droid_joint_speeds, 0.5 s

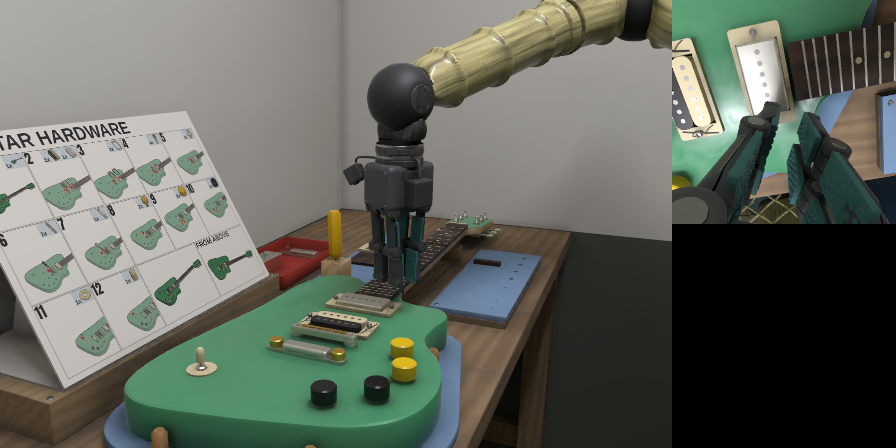R joints 121 52 53 115 -77 -73 -92, 670 -263 104, 0 0 -100, -56 -83 0, 19. Torso joints 636. Base. Camera 469 568 379, 32 -92 -24, -94 -33 0

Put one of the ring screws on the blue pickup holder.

[-0.11, -0.28, 0.10, 0.02, 0.00, 0.10, -0.24, 0.86, -0.004, 0.000, 0.000, -0.002]
